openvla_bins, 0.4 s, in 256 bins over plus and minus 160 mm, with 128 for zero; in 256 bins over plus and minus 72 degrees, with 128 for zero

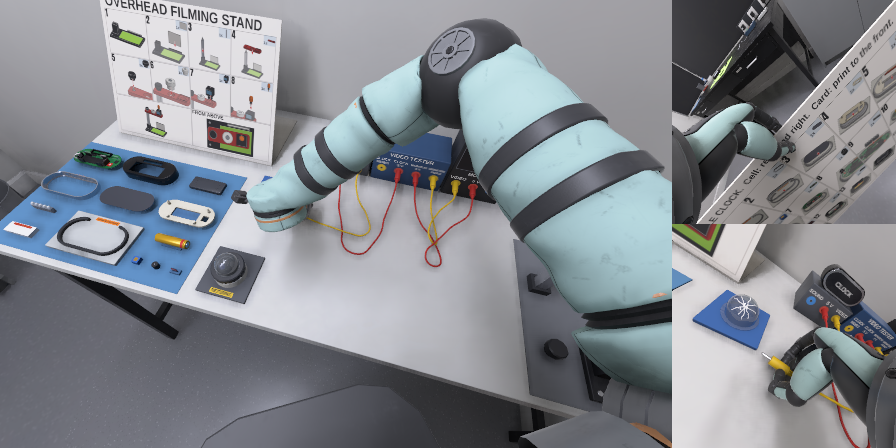R -82 -19 640, -19 49 85, 50 -70 51, 2, tips 15 27 90, 15 48 91, 6 36 57. L -585 655 185, -3 57 82, 97 -18 16, 0, tips 13 -39 103, 17 -49 105, 1 -47 104. Base. Head -14 46. Camera 1318, 4 -57 -82

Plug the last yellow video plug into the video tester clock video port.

136 111 106 127 136 140 0 128 128 128 128 128 128 128 129 127 128 128 128 128 128 128 0 128 128 128 128 129 127 128 127 128 128 128 128 128 128
